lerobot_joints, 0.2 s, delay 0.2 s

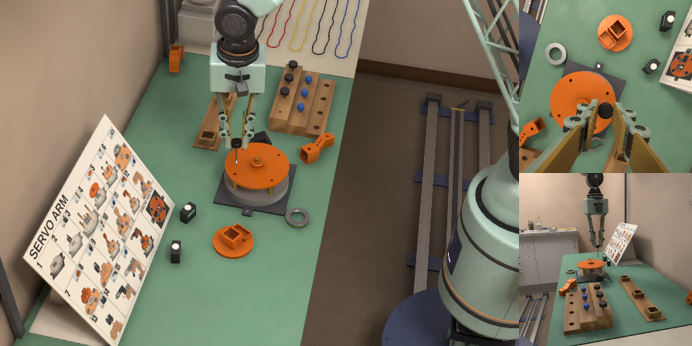R joints -1 27 114 -1 39 -101, 696 6 184, 0 -1 -100, 98 21 0, 24. Torso joints 55. Base. Camera 419 1253 1339, 12 -70 -71, -98 -21 4
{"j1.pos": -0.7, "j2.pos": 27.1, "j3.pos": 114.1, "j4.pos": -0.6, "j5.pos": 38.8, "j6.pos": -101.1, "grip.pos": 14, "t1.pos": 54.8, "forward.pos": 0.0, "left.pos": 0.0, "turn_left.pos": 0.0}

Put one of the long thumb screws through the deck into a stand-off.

{"j1.pos": -1.4, "j2.pos": 28.2, "j3.pos": 114.6, "j4.pos": 0.4, "j5.pos": 37.1, "j6.pos": -106.2, "grip.pos": 8, "t1.pos": 54.8, "forward.pos": 0.0, "left.pos": 0.0, "turn_left.pos": 0.0}
